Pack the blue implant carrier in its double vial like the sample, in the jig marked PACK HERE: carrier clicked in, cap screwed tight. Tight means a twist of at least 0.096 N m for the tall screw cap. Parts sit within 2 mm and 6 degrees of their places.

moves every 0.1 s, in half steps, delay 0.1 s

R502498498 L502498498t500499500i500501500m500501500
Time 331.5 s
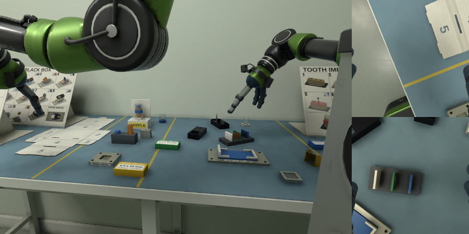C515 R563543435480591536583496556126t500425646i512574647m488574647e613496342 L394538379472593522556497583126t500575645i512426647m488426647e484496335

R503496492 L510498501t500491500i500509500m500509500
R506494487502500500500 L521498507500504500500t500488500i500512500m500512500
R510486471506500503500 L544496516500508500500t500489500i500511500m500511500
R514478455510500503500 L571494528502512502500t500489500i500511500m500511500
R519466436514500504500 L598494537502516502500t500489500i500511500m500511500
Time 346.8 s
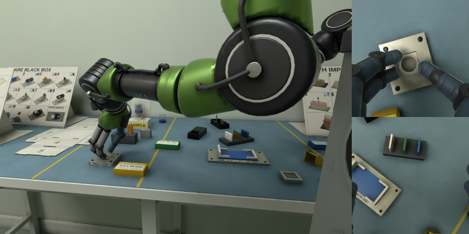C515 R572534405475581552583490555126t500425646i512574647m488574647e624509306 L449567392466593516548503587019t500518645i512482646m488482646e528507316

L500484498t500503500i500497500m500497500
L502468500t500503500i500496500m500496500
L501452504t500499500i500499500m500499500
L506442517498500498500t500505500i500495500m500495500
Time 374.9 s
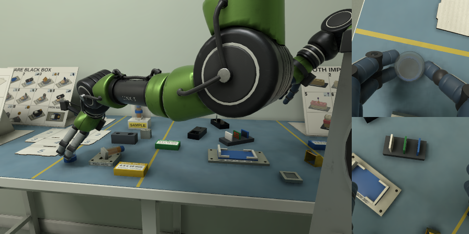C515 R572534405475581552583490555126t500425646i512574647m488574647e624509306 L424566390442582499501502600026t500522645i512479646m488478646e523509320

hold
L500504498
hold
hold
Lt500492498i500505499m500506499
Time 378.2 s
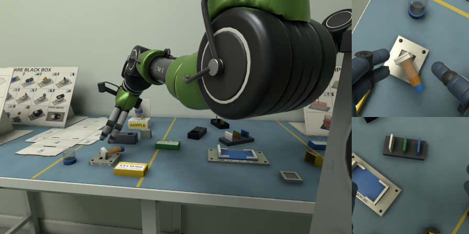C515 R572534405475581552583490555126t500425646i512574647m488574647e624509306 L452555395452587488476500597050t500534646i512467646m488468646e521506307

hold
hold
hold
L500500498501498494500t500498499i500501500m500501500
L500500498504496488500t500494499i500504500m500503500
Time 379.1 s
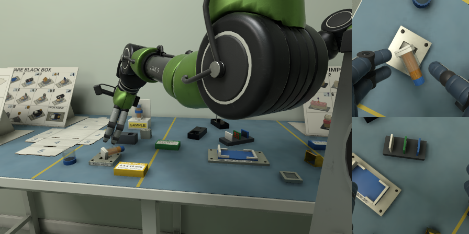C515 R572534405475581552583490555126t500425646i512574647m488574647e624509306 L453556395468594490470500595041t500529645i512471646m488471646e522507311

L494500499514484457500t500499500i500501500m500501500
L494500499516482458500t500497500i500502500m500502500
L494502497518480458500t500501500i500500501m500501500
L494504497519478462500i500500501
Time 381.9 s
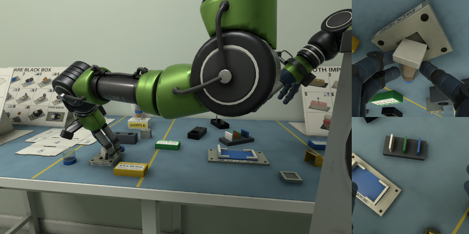C515 R572534405475581552583490555126t500425646i512574647m488574647e624509306 L451567395530591528432500573021t500518645i512480646m488481647e521509323

L479478519494518499500t500494498i500507498m500506498
L467484532492528497500
L458490543490536497500
L451496550489542494500
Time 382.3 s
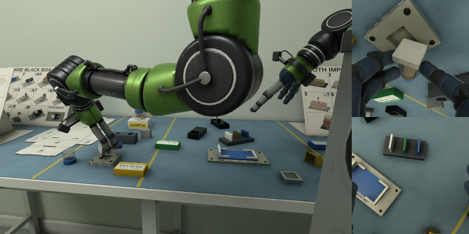C515 R572534405475581552583490555126t500425646i512574647m488574647e624509306 L448564398533592522440503580021t500519645i512480646m488481646e516510326

L446498553487546494500
L446498553486548496500t500492498m500506498
L448498554486548496500i500508498m500507498
L448498554488548496500t500490497i500509497m500508497
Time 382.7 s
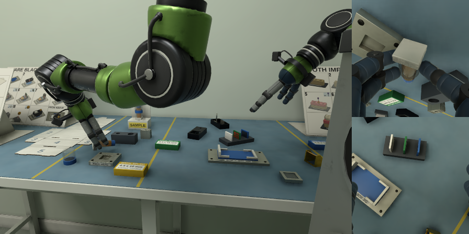C515 R572534405475581552583490555126t500425646i512574647m488574647e624509306 L440564406539592506461511592021t500518645i512480646m488481646e499509337

L448500554488546496500
L455506548490538497500
L462514541492530497500
L474522529
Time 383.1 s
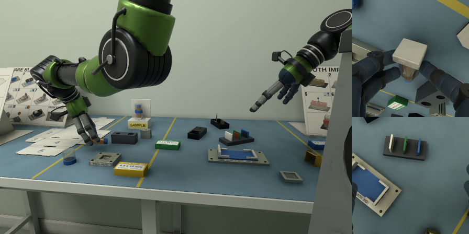C515 R572534406475581552583490555126t500425646i512574647m488574647e624509305 L431566414541590489486518597020t500518645i512480646m488482646e480502352

L483526520
L491522509
L496516503t500493497i500507498m500506498
Lt500498499i500502499m500502499
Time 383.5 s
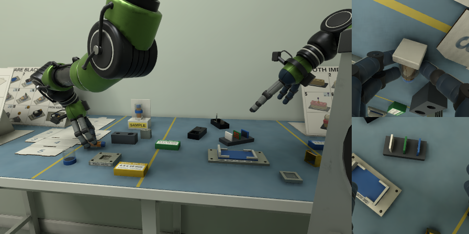C515 R572534405475581552583490555126t500425646i512574647m488574647e624509305 L429569417541590487490519598020t500518645i512480646m488482646e475500356

Lt500501500i500499500m500499500
Lt500502500i500498500m500498500
Lt500503500i500497500m500497500
Lt500504500i500496500m500496500
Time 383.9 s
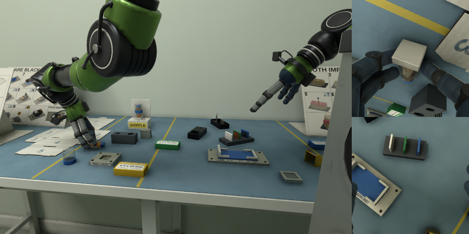C515 R572534405475581552583490555126t500425646i512574647m488574647e624509305 L429570417541590487490519598024t500520645i512478646m488480646e475499356

L502500498t500512500i500491500m500490500
Lt500514501i500494500
Lt500514501m500494500
Lt500511501i500499500
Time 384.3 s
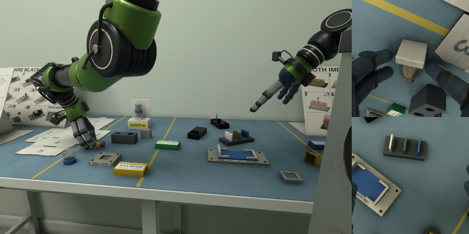C515 R572534405475581552583490555126t500425646i512574647m488574647e624509305 L428570417541590487490518598040t500528644i512471646m488471646e475499356

Lt500510501
L502502498
L502502498500500502500
L504500499503500506500t500506502
L504498497508500515500
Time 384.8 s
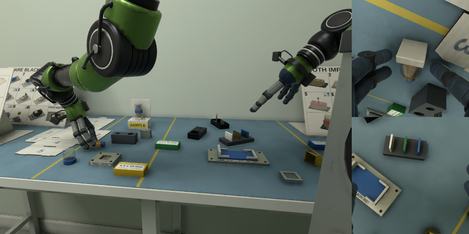C515 R572534405475581552583490555126t500425646i512574647m488574647e624509306 L428570417541590488490518598045t500533644i512471646m488470646e475499356

L507496495517500526500
L509494495522500535500t500503501
L509492495521500541500t500501501
L509490495516500545500t500496500
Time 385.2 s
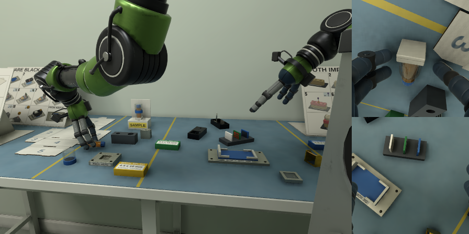C515 R572534406475581552583490555126t500425646i512574647m488574647e624509306 L429570417530595494488510599049t500537646i512470646m488470646e482503351

L509490495510500546500t500495499
L510492497504502549500t500495499
L508494499498502548500
L508494499496500548500
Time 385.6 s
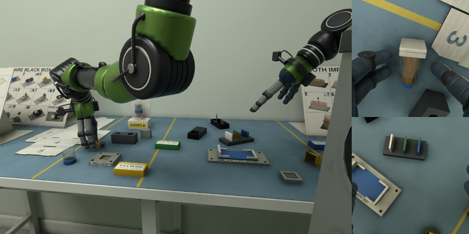C515 R572534405475581552583490555126t500425646i512574647m488574647e624509306 L429569417503600500487500599045t500532646i512470646m488470646e496508342

L508494499496500548500
L508496499495500550500
L508498499495500552500
L510500499495500552500
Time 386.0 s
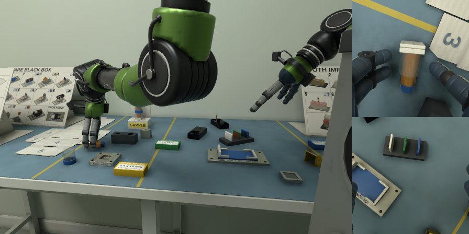C515 R572534406475581552583490555126t500425646i512574647m488574647e624509306 L430568417480598497487500599044t500531646i512470646m488470646e502509338

L510502497495500554500
L508500499495500552500
L508500499496502546500
L506500501497502538500
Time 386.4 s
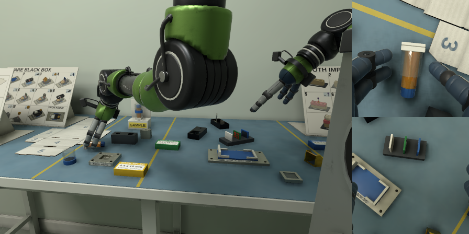C515 R572534405475581552583490555126t500425646i512574647m488574647e624509306 L430568417453588493487501599044t500531646i512470646m488470646e508510333

hold
hold
hold
L502498498500500502500
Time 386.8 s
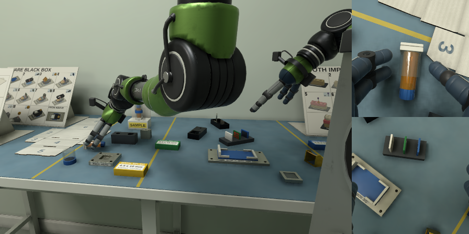C515 R572534405475581552583490555126t500425646i512574647m488574647e624509306 L430568417440580492487500599044t500531646i512470646m488470646e509510331

hold
hold
L501498496
Lt500497500i500502500m500503500
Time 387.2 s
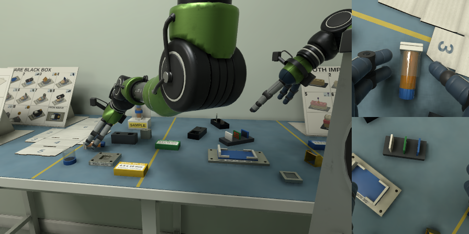C515 R572534405475581552583490555126t500425646i512574647m488574647e624509306 L431568417439579492487500599044t500531646i512470646m488470646e510510331

Lt500497499m500502500
L500500498t500497500i500502500m500503500
L498504498t500497499i500502500
L498506498t500493498i500505499m500505499
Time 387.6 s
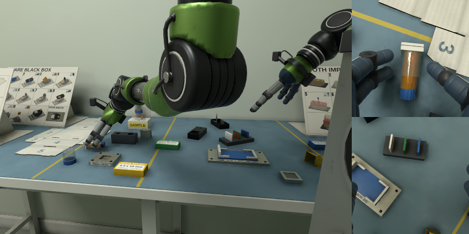C515 R572534405475581552583490555126t500425646i512574647m488574647e624509306 L430569417439579492487500599039t500528645i512472646m488472646e510510330

Lt500500501i500501500m500501500
L500504498502502500500t500498501i500503500m500503500
Lt500497501i500504501m500503501
L501502496
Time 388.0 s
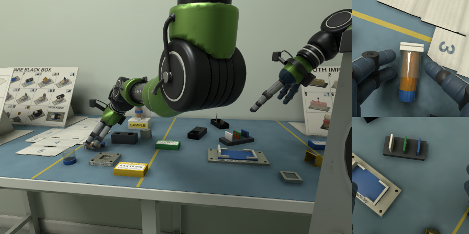C515 R572534405475581552583490555126t500425646i512574647m488574647e624509306 L430569417439579493488500599033t500526645i512475646m488475646e509510331

Lt500495500i500505500m500504500
L500502498t500495500i500505500m500505500
Lt500495500i500505500m500505500
Lt500495500i500505500m500505500
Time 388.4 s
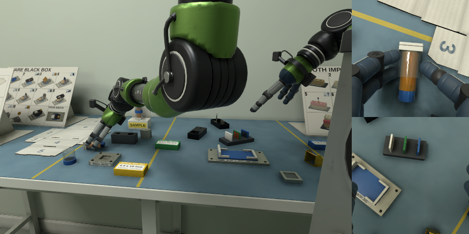C515 R572534405475581552583490555126t500425646i512574647m488574647e624509306 L430570417439579493488500599023t500520645i512481647m488479647e510510330

Lt500498499i500502499m500502499
L500502498500500500500t500494498i500505498m500505499
L500500498t500491496i500508497m500508497
L500494498501500496500t500490496m500509497
L498488498501500492500t500490496i500509497
L496478497503498480500t500494498i500506498m500506498
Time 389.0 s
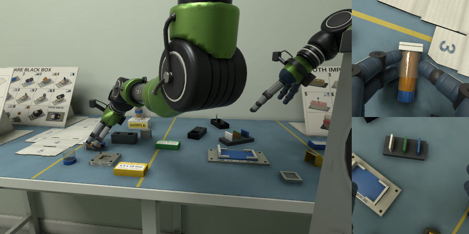C515 R572534405475581552583490555126t500425646i512574647m488574647e624509306 L430569417440579493488500599019t500518645i512482647m488480646e510510330

L496472497504498470500
L497472496505496460500m500507498
L497476496506498456500
L494478497506498452500
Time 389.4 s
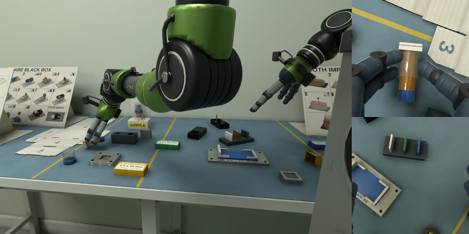C515 R572534405475581552583490555126t500425646i512574647m488574647e624509306 L430566417453588494487500599019t500518645i512483646m488480646e509510332

L494480497506496452500
L494482497506496452500
L495488495506496452500
L495492495506496452500
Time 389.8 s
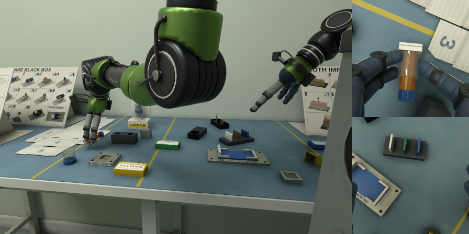C515 R572534406475581552583490555126t500425646i512574647m488574647e624509306 L429564417477597497485500599019t500518645i512483646m488480646e504510337

L495494495508496453500
L495496495508496453500
L493498495511496451500
L493500495511496451500
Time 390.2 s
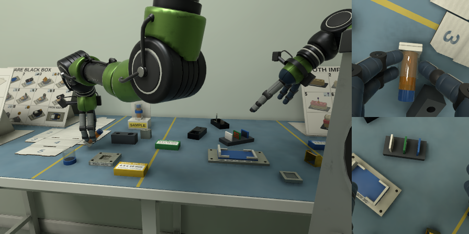C515 R572534405475581552583490555126t500425646i512574647m488574647e624509306 L429564416503600501482499598019t500518645i512483646m488480646e497508341

L495500493508496453500
L495500493508496453500
L495500493508496455500
L495500495510496453500
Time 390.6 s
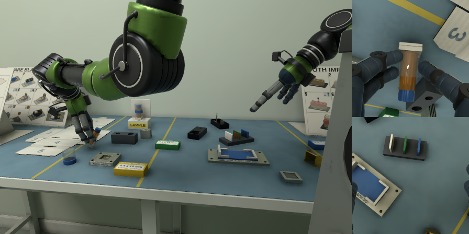C515 R572534405475581552583490555126t500425646i512574647m488574647e624509305 L429564416529595507480499598019t500518645i512483646m488480646e488506345

L495500495511496451500
L495500495511496451500
L495502493508496453500
L497502494508496453500
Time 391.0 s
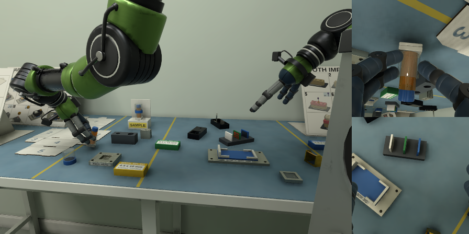C515 R572534405475581552583490555126t500425646i512574647m488574647e624509305 L428564415553584513478499597019t500518645i512483646m488480646e478502348

L497502494508496453500
L497502496508498459500
L497500496506498469500
L499498496505498480500
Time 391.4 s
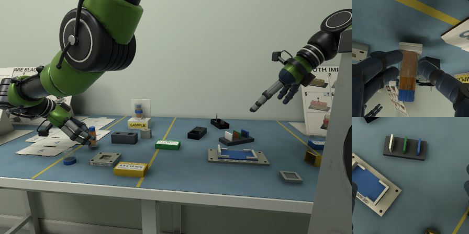C515 R572534405475581552583490555126t500425646i512574647m488574647e624509305 L428565415571568517476500597019t500518645i512483646m488480646e466496352

hold
hold
hold
hold
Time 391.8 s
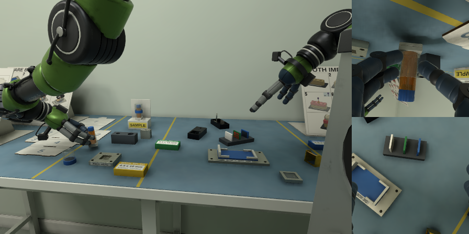C515 R572534405475581552583490555126t500425646i512574647m488574647e624509305 L428565415575563519475500597019t500518645i512483646m488480646e461493353

hold
L502500500499500504500
L504502501497500508500
L506506499496500512500
L508508499494500515500
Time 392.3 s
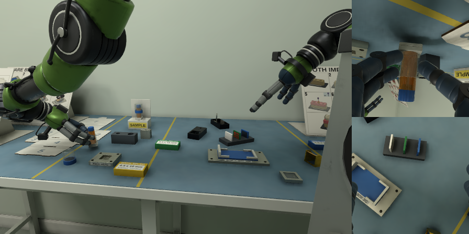C515 R572534405475581552583490555126t500425646i512574647m488574647e624509305 L428565415574564519475500597019t500518645i512483646m488480646e462493353

L506510499496500514500
L504510499497500510500
L502510498
L502508498499500504500
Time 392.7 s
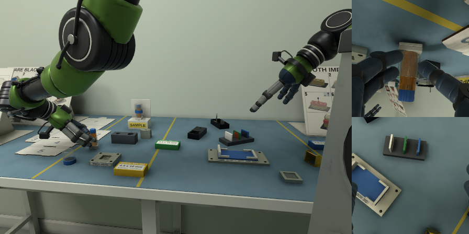C515 R572534405475581552583490555126t500425646i512574647m488574647e624509305 L428567415570570517475501597019t500518645i512483646m488480646e466496352

L502506498
hold
Lt500492498m500509498
Lt500491497i500506498m500509497
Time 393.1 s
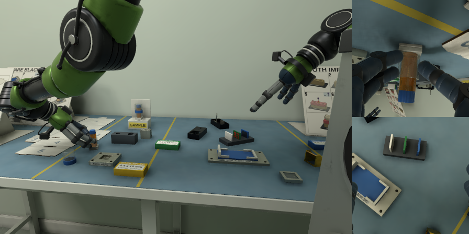C515 R572534405475581552583490555126t500425646i512574647m488574647e624509305 L428568415569571517475501597019t500518645i512483646m488480646e466496352

Li500507498m500510497
hold
Lt500493498i500505499m500507498
Lt500498499i500502499m500502499
Lt500501500i500499500m500499500
Lt500502500i500498500m500498500
Lt500503500i500496500m500497500
Lt500504500i500495500m500496500
Lt500510500i500487501m500491500
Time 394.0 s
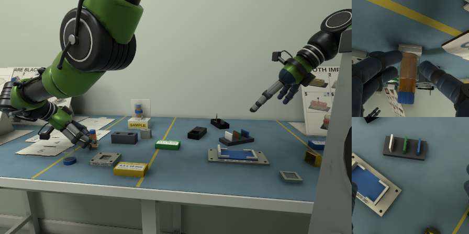C515 R572534405475581552583490555126t500425646i512574647m488574647e624509306 L428568415569571517475501597023t500520645i512482646m488477646e466496352

Li500486501m500494500
Lt500507500i500490500
Li500498500
hold
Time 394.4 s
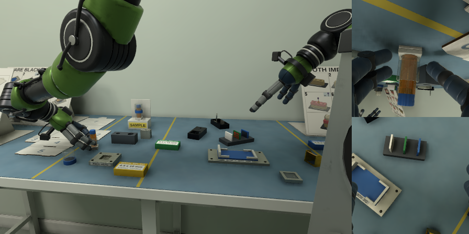C515 R572534405475581552583490555126t500425646i512574647m488574647e624509305 L428568415569571517475501597042t500529645i512469646m488471646e466496352

L502496498
L502494498
L502492498499502508500
L504490499498506518500
L508488499496508530500
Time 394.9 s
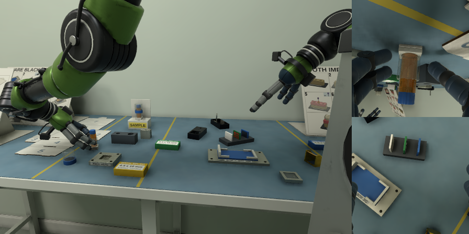C515 R572534405475581552583490555126t500425646i512574647m488574647e624509305 L428568415568571517475501597043t500530645i512470646m488470646e467497352

L510486499495512540500
L510486497496514546500
L510488499496516548500
L508490497498516548500
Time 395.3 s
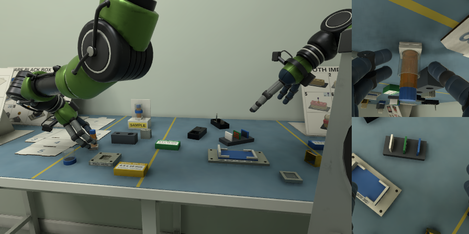C515 R572534405475581552583490555126t500425646i512574647m488574647e624509305 L429567415554583511481500598043t500530645i512470646m488470646e475501350

L508492499500518548500
L508494499502518549500
L510494499502520549500
L508494499502518549500
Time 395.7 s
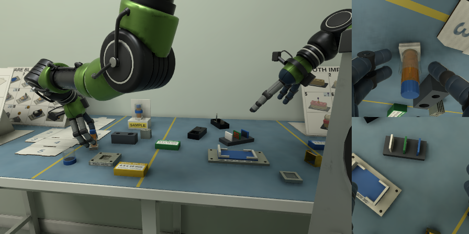C515 R572534405475581552583490555126t500425646i512574647m488574647e624509305 L430566415531595506491497600043t500530645i512470646m488470646e485505346

L508494497500518548500
L508494497500518548500
L508494497502520549500
L510494499502520549500
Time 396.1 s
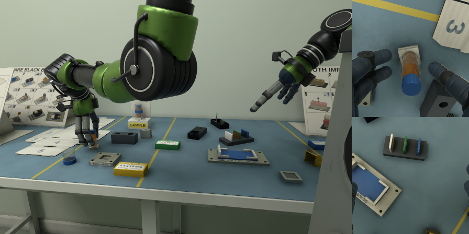C515 R572534405475581552583490555126t500425646i512574647m488574647e624509305 L430565415502600503503497600043t500530645i512470646m488470646e497508341

L508496497502520549500
L508496497500516544500
L506496497501514536500
L504496499501510524500
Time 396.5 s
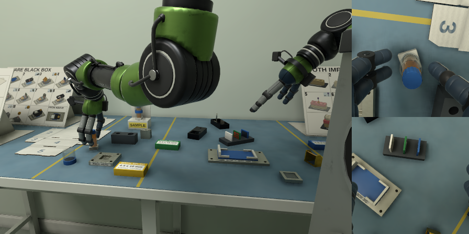C515 R572534405475581552583490555126t500425646i512574647m488574647e624509306 L431565415480598504513498599043t500530645i512470646m488470646e503510336

hold
hold
hold
hold
